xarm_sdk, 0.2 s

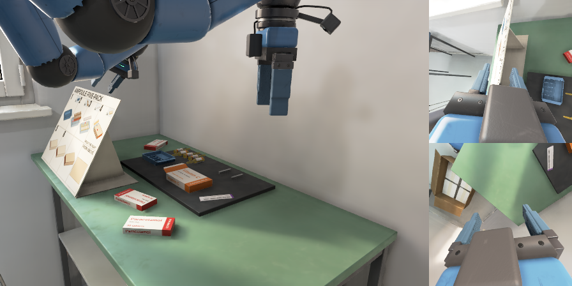R 578 73 319, 0 0 -100, 22 97 0, 94. L 280 661 293, -54 43 -72, 84 34 -42, 46. Base. Camera 318 -436 405, 28 92 -28, 96 -29 2
right.set_servo_cartesian([577.9, 72.8, 318.7, 179.9, 0.1, 167.0])
right.set_gripper_position(850)
left.set_servo_cartesian([280.1, 660.7, 292.9, -149.5, -33.2, 94.4])
left.set_gripper_position(420)
base.move(0.0, 0.0, 0.0)

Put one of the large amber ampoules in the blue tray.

right.set_servo_cartesian([577.8, 72.3, 318.8, 179.9, 0.1, 167.0])
left.set_servo_cartesian([277.3, 669.6, 293.2, -146.1, -33.2, 91.8])
